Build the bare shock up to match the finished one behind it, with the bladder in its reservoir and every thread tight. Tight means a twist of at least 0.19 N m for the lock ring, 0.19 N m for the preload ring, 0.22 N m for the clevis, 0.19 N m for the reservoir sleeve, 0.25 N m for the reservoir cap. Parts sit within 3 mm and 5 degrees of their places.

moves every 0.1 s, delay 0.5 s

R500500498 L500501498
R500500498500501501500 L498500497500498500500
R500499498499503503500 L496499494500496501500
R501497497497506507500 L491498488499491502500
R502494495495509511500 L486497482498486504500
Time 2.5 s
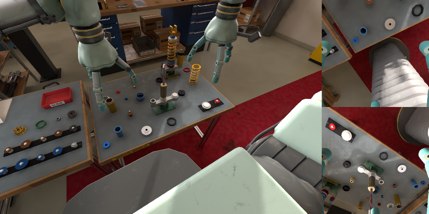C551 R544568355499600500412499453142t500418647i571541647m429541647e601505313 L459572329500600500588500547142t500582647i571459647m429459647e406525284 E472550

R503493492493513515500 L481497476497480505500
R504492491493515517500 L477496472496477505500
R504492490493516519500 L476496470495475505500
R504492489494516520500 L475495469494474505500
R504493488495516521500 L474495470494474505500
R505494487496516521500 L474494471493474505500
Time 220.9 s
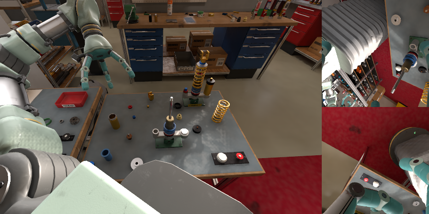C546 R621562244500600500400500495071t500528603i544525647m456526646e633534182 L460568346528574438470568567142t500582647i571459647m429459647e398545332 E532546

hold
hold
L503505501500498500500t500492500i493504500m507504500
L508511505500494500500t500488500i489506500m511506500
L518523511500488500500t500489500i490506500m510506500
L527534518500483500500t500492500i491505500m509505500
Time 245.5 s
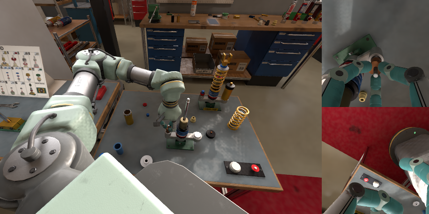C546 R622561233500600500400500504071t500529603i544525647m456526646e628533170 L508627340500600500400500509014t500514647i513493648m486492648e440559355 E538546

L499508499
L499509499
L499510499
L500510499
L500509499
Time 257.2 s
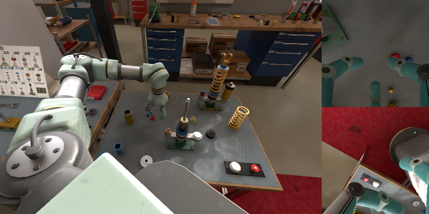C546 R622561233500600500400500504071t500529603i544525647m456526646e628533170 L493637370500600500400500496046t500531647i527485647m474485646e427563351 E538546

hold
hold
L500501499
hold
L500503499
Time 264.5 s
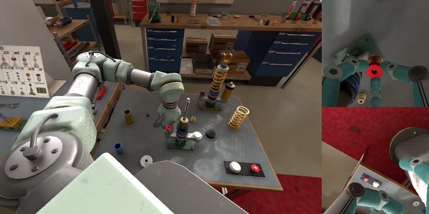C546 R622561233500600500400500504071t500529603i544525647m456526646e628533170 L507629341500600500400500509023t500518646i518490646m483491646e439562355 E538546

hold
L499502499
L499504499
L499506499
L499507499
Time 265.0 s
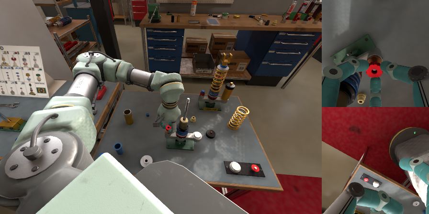C546 R622561233500600500400500504071t500528603i544525647m456526646e628533170 L507628341500600500400500509023t500518646i518490646m483490646e439561355 E538546

L500508500
L500508500
L500508500
L499507500
hold
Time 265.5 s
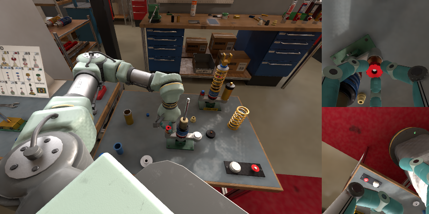C546 R622561233500600500400500504072t500529602i544525647m456526646e628533170 L507629341500600500400500509023t500518646i518490646m483491646e439562355 E538546

L499504500
hold
hold
hold
hold
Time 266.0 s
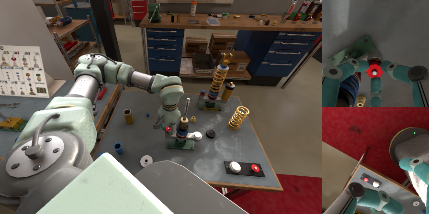C546 R622561233500600500400500504072t500529602i544525647m456526646e628533170 L507632341500600500400500509023t500518647i518490646m483491646e439563355 E538546

Li491505496m509503496
Lt500497499i496502498m504501498
L500500500t500501500i500499500m499500500
Lt500502500i501499500m498500500
Lt500503500i502498500m497499500
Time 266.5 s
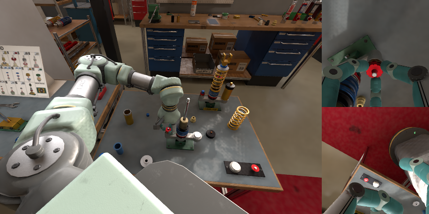C546 R622561233500600500400500504071t500529603i544525647m456526646e628533170 L507632341500600500400500509023t500518647i518490646m483491646e439564355 E538546

Lt500504500i503498500m497498500
Lt500508500i506496500m494496500
Li504497500
L499501499
hold
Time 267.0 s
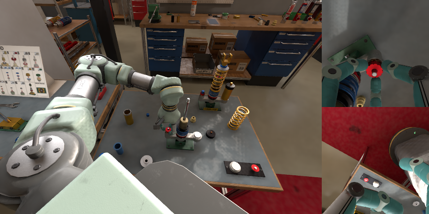C546 R622561233500600500400500504071t500529603i544525647m456526646e628533170 L507632341500600500400500509027t500521647i520489646m481490646e439564355 E538546

Lm499499500
L499495499
L499486499
L497479502
L495477507501501500500
L488482518501502500500
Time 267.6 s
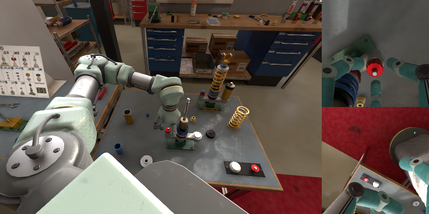C546 R622561233500600500400500504072t500529602i544525647m456526646e628533170 L507632341500600500400500509041t500529647i524485646m475486646e439564355 E538546

L480489531500503500500
L470498544500505500500
L464507553500506500500
L460515558500506500500
L460523559500506500500
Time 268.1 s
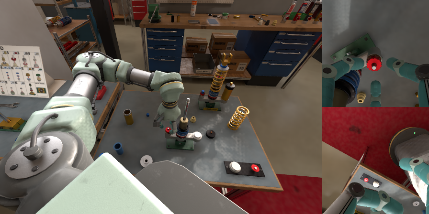C546 R622561233500600500400500504072t500529602i544525647m456526646e628533170 L507626342500600500400500509042t500529647i525485646m475486646e438560355 E538546

L461530557500506500500e480504492
L463535555501506500500
L465540551501506500500
L467544547501505500500
L473542537501504500500
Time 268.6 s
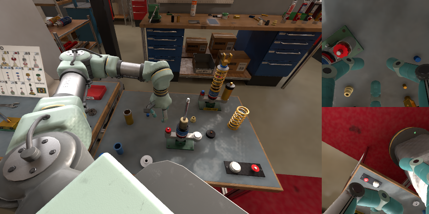C546 R622561233500600500400500504071t500528603i544525647m456526646e628533170 L497626357500600500401500515042t500529647i525485646m475486646e428558352 E538546

L481536525501503500500
L490525513
hold
hold
hold
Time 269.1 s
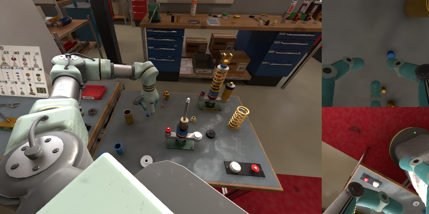C546 R622561233500600500400500504071t500529603i544525647m456526646e628533170 L482641380500600500403500523042t500529647i525485646m475486646e422563349 E538546

hold
hold
L499505498t500498500i499501500m501500500
L498510497500501500500t500497499i498502499m502501499
L497516497t500493498i493505498m507504498
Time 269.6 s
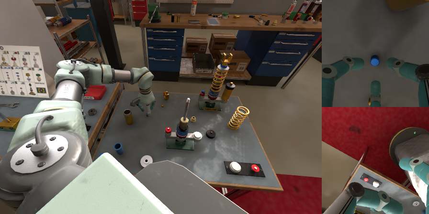C546 R622561233500600500400500504072t500529602i544525647m456526646e628533170 L479649385500600500403500526042t500529647i525485646m475486646e423566349 E538546

L497519497t500499500i499501500m501500500
L498519498t500495498i494503498m506503498
L499516498t500502501i502499501m499499501
hold
hold
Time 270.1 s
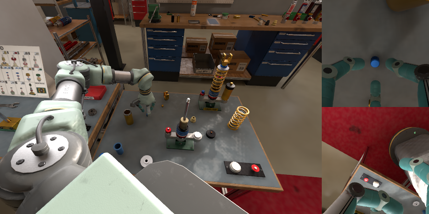C546 R622561233500600500400500504072t500529602i544525647m456526646e628533170 L478651385500600500403500526036t500525646i522487646m477487645e423567349 E538546

Lm499499501
hold
hold
Lt500495500i497502500m504502500
hold
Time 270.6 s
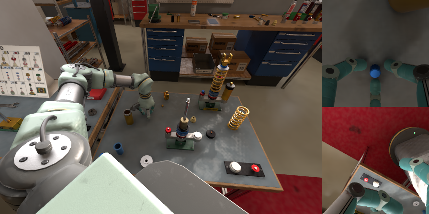C546 R622561233500600500400500504071t500528603i544525647m456526646e628533170 L478656384500600500404500526034t500525646i522488646m478487646e424569349 E538546

Lt500495500i496502500m504503500
Lt500495500i496502500m504503500
Lt500495500m504503500
Lt500495500i496502500m504502500
Lt500495500i496502500m504502500
Lt500495500i496502500m504502500
Lt500495500i496502500m504503500
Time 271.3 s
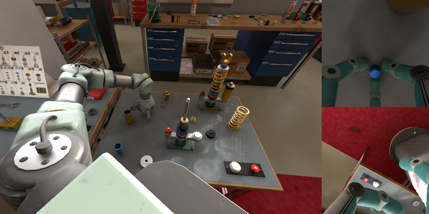C546 R622561233500600500400500504071t500528603i544525647m456526646e628533170 L478656384500600500404500526026t500520647i519489646m481489646e424569349 E538546

Lt500498498i497502498m503502498
Lt500494496i492505495m509505495
Lt500490494i487508492m513508491
L499497499m513508492
L499490498m513507493
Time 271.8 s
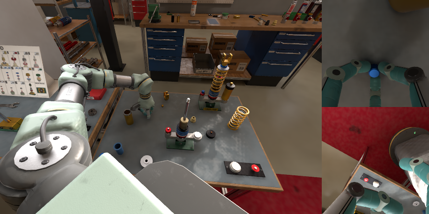C546 R622561233500600500400500504072t500529602i544525647m456526646e628533170 L478656384500600500404500526015t500513647i515491647m486492647e424569349 E538546

L501479493
L504468485500501500500
L510460474500502500500i487506493
L516457464
L523458458500503500500e500481502
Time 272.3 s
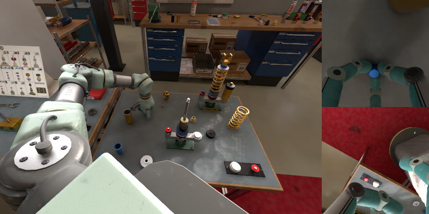C546 R622561233500600500400500504072t500529602i544525647m456526646e628533170 L478656384500600500404500526013t500513646i514493646m487493646e423569349 E538546

L528462454
L532466452500503500500
L534470450499503500500
L536474450
L537476449499503500500
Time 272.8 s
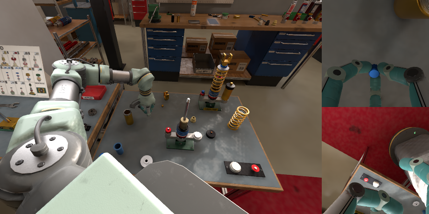C546 R622561233500600500400500504071t500529603i544525647m456526646e628533170 L481643376500600501404500528013t500512646i514492646m487493646e420563348 E538546

L537479450
L537482453500502500500
L532487460500502500500e538495511
L524493470e532497508
L514498480e520497505
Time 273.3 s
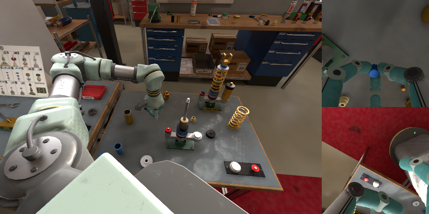C546 R622561233500600500400500504071t500529603i544525647m456526646e628533170 L492631360500600501405500531012t500512646i514492646m487493646e424559350 E538546

hold
L502501495
hold
hold
hold
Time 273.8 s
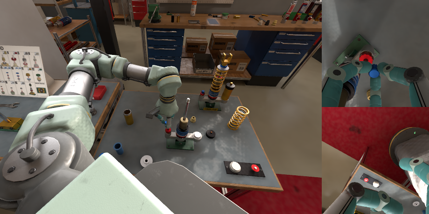C546 R622561233500600500400500504072t500529602i544525647m456526646e628533170 L506624343500600501406499534012t500512646i514492646m487493646e438558355 E538546

hold
L499503500
L498505499
L498507499
L498508499
L499507499
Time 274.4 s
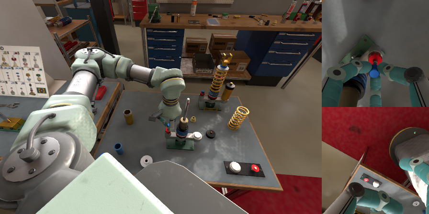C546 R622561233500600500400500504072t500529602i544525647m456526646e628533170 L508624341500600500406500534012t500512646i514492646m487493646e440558355 E538546

L499506499
L499505499
L499504499
L499503499
L499503499
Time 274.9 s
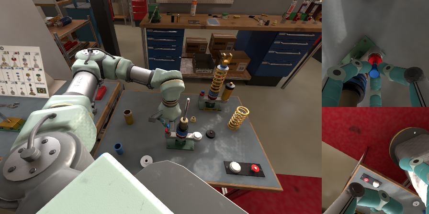C546 R622561233500600500400500504071t500529603i544525647m456526646e628533170 L507626341500600500406500534012t500512646i514492646m487493646e439559355 E538546

L499504499
L499505499
L499506499
L499508499
L499509499
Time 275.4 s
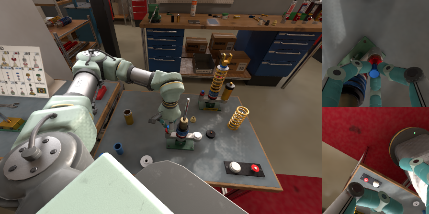C546 R622561233500600500400500504071t500529603i544525647m456526646e628533170 L507628340500600500406500534012t500512646i514492646m487493646e439560355 E538546

L499501500
hold
hold
hold
hold
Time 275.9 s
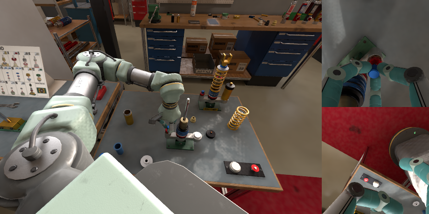C546 R622561233500600500400500504072t500529602i544525647m456526646e628533170 L507629341500600501406500534012t500512645i513492646m487493646e440561355 E538546

Lm514506493
hold
hold
L500502501
L499502501
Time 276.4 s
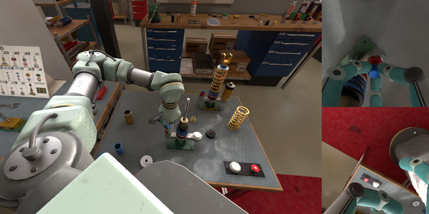C546 R622561233500600500400500504071t500529603i544525647m456526646e628533170 L507628341500600500406500534012t500512646i513492646m487493646e439560355 E538546

L498503501
L497502500
L497502499
L498501497
L498501495
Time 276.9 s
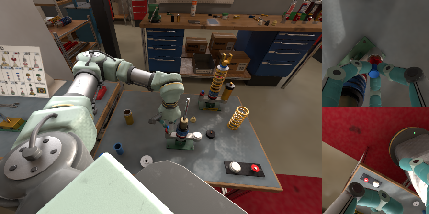C546 R622561233500600500400500504071t500528603i544525647m456526646e628533170 L507628341500600500406500534012t500512646i514492646m487492646e439561355 E538546

L500501495
L501501496
L503500498
L503500500
L502500502
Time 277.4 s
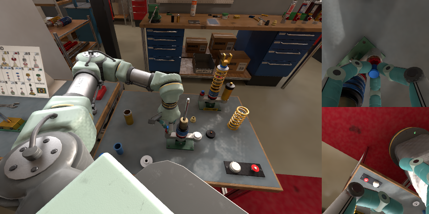C546 R622561233500600500400500504072t500529602i544525647m456526646e628533170 L507629341500600500406500534012t500512646i513492646m487492646e439561355 E538546

L501500503
L500501502
L498501501
L498501500
L499501498
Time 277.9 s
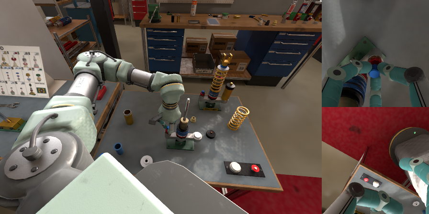C546 R622561232500600500400500504072t500529602i544525647m456526646e628533169 L508629340500600500406500534013t500513646i513493646m487493646e440561355 E538546

hold
hold
hold
hold
L499500499
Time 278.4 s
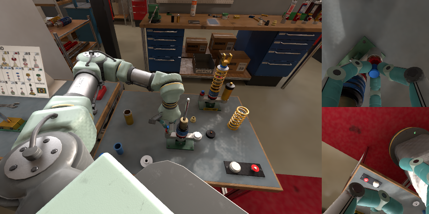C546 R622561233500600500400500504071t500529603i544525647m456526646e628533170 L507629341500600500406500534012t500512646i514493646m487493646e439561355 E538546

hold
hold
L499503499
L499505499
L499507499
L498507499
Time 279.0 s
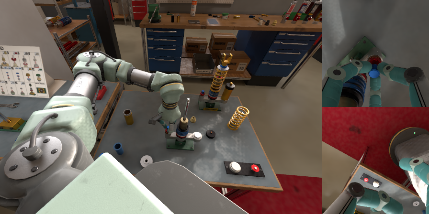C546 R622561233500600500400500504071t500528603i544525647m456526646e628533170 L507629340500600500406500534012t500512646i514493646m487493646e439561355 E538546

hold
hold
hold
Lt500493496i490504495m511505494
Lt500497499i496502499m504502498
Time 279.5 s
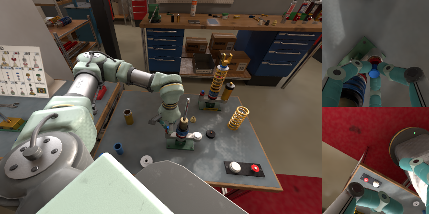C546 R622561233500600500400500504072t500529602i544525647m456526646e628533170 L507630341500600500406500534012t500512646i514493646m487493646e439562355 E538546

Lt500501500i501500500m499500500
Lt500502500i502499500m499499500
Lt500503500i503498500m498498500
Lt500504500i504498500m497498500
Lt500512500i510494500m490494500
Lt500520500i516490501m483490500
Lt500519500i515491501m484491500
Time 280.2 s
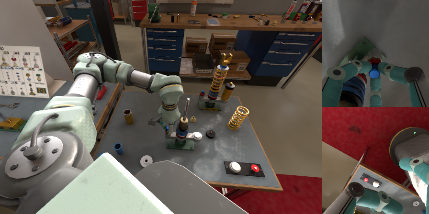C546 R622561233500600500400500504072t500529602i544525647m456526646e628533170 L507630341500600501406500534015t500514646i514492646m486492646e439562355 E538546

hold
L499501500t500505500
hold
L499500500
L499493500
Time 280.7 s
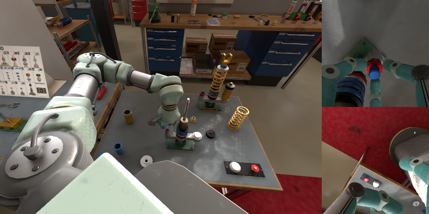C546 R622561233500600500400500504072t500529602i544525647m456526646e628533170 L507631340500600500406500534045t500531646i527485646m474485646e439562355 E538546

L499485500
L497478501500504500500
L493475502500508500500
L485476505500514500500
L477479509500519500500
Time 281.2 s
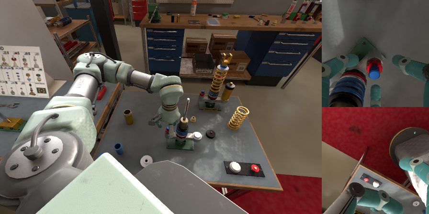C546 R622561233500600500400500504071t500529603i544525647m456526646e628533170 L507631340500600500406500534061t500539646i533481647m466481646e439562355 E538546

L470483514500522500500
L466487518499524500500
L464490520500525500500
L464492521500525500500
L463494521500525500500
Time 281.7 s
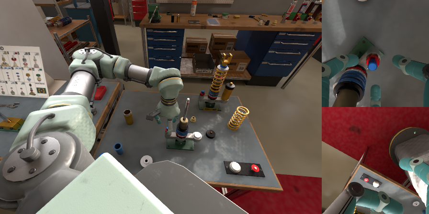C546 R622561233500600500400500504071t500529603i544525647m456526646e628533170 L505623341500600501408500540061t500539646i533481647m466481646e437558355 E538546

L463495521500525500500
L461497521500525500500
L459498522500525501500
L458501523500525501500
L457504523500525501500
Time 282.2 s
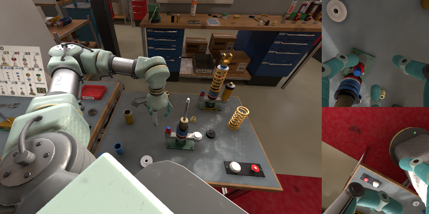C546 R622561233500600500400500504072t500529602i544525647m456526646e628533170 L492617349500600500427500569062t500539646i533481647m466481646e421552349 E538546

L458508523500526500500
L458511523501526500500
L458514524501526500500
L458518523501525500500
L461522522500524500500
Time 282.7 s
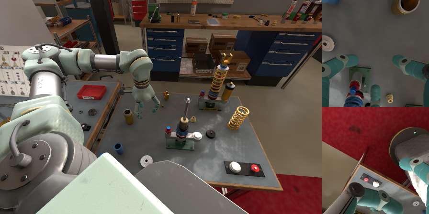C546 R622561233500600500400500504071t500529603i544525647m456526646e628533170 L478616358500600500454500589062t500539646i533481647m466481646e408552342 E538546

L464525519500523500500
L473525514500519500500
L480523509501515500500
L489516504501509500500
hold
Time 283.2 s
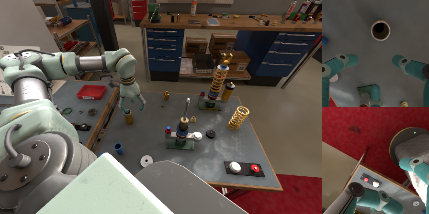C546 R622561233500600500400500504071t500528603i544525647m456526646e628533170 L462621367500600500486500599062t500539646i533481647m466481646e398554335 E538546

hold
hold
hold
hold
hold
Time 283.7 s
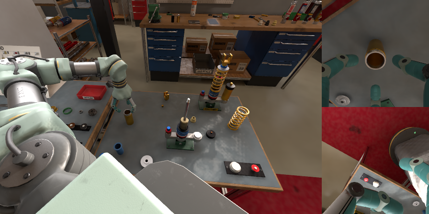C546 R622561233500600500400500504072t500529602i544525647m456526646e628533170 L453629372500600500508500600062t500539646i533481647m466481646e396556332 E538546

hold
L501500499
hold
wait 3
L500506499
L499512499
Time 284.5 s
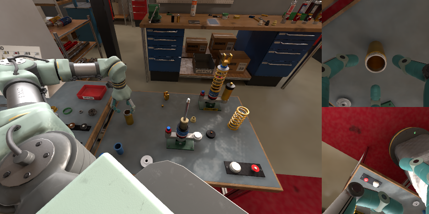C546 R622561233500600500400500504071t500529603i544525647m456526646e628533170 L453629372500600500509500600062t500539646i533481647m466481646e396556332 E538546

L499520499
L498524499
L499523499
L500518499
L500511499
hold
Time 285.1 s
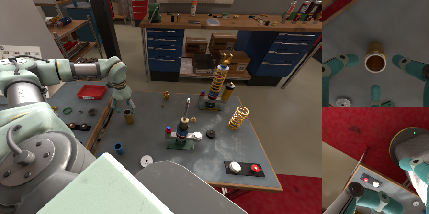C546 R622561233500600500400500504072t500529602i544525647m456526646e628533170 L453631372500600500509500600062t500539646i533481647m466481646e396556333 E538546

hold
hold
hold
Lt500496500i496502500m503502500
Lt500488500i489506500m510506500
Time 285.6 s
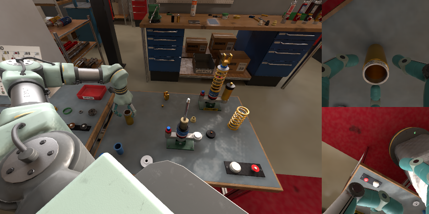C546 R622561233500600500400500504072t500529602i544525647m456526646e628533170 L453638372500600500509500600062t500539646i533481647m466481646e397557334 E538546

Lt500488500
Lt500488500i489506500m510505500
Lt500498500i499501500m505502500
L500501499t500496498i494503497m506503497
Lt500491495i488507493m512507494
